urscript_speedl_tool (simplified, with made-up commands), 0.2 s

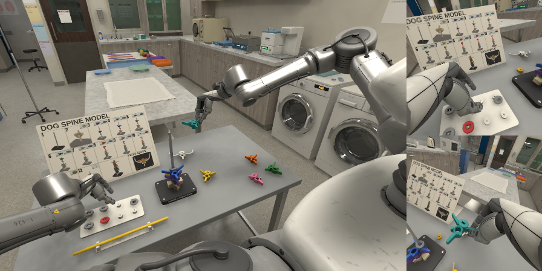R -15 377 756, -30 93 -19, -59 -3 81, 0, tips 18 44 134, 18 60 135, 7 49 67, -11 47 60. L -331 554 511, 38 90 22, 47 1 -88, 21, tips 14 -25 135, 16 -77 136, 7 -47 80, -11 -44 71. Base. Camera 1394, 0 51 86, 100 0 0

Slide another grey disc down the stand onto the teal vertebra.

right: speedl(in_tool([0.205, -0.036, -0.110, 0.00, 0.00, -0.10]), a=5)
right: rq_move(255)
right: set_thumb([0.000, 0.000, 0.000])
right: set_index([0.000, 0.000, 0.000])
right: set_middle([0.000, 0.000, 0.000])
right: set_ring([0.000, 0.000, 0.000])
left: speedl(in_tool([-0.158, 0.002, 0.024, -0.01, -0.02, 0.00]), a=5)
left: rq_move(204)
left: set_thumb([0.000, 0.000, 0.000])
left: set_index([0.000, 0.000, 0.000])
left: set_middle([0.000, 0.000, 0.000])
left: set_ring([0.000, 0.000, 0.000])
set_base([0.000, 0.000, 0.00])
